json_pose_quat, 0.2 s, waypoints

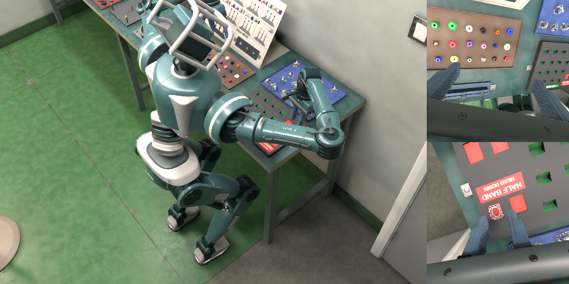R 341 -243 66, -20 1 -98, 12 99 -1, 30. L 360 243 197, -1 -33 -94, -10 -94 33, 110. Base. Camera -522 -972 1343, 34 52 -78, 79 -61 -7
{"right": {"position": [0.341, -0.243, 0.066], "rotation": [0.099, -0.058, -0.993, -0.001], "gripper": 0.030}, "left": {"position": [0.360, 0.243, 0.197], "rotation": [0.169, 0.984, -0.050, 0.004], "gripper": 0.110}, "base": [0.000, 0.000, 0.000]}

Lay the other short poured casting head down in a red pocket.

{"right": {"position": [0.382, -0.223, 0.080], "rotation": [0.079, -0.240, -0.967, -0.013]}}
